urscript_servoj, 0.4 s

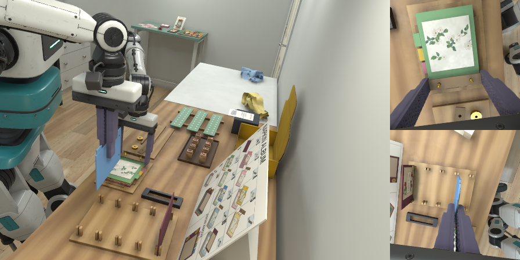R joints -3 124 6 117 -58 77 -48, 353 -384 239, 0 0 -100, -96 29 0, 4. L joints 83 -5 -97 77 86 -81 -28, 403 -105 36, -3 -2 -100, -93 36 2, 92. Torso joints 356. Base. Camera 426 -960 620, 18 86 -47, 98 -12 14
servoj([-0.0549, 2.1714, 0.0974, 2.0340, -1.0101, 1.3355, -0.8358]) # right
rq_move(247) # right
servoj([1.4445, -0.0931, -1.6999, 1.3412, 1.5024, -1.4113, -0.4946]) # left
rq_move(72) # left
set_torso([0.356])
set_base([0.000, 0.000, 0.0000])

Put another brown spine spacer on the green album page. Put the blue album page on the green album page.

servoj([-0.0522, 2.1710, 0.0965, 2.0343, -1.0097, 1.3368, -0.8360]) # right
rq_move(255) # right
servoj([1.4464, -0.1092, -1.7219, 1.3444, 1.4825, -1.4085, -0.4688]) # left
rq_move(38) # left
set_base([0.000, 0.000, -0.0001])
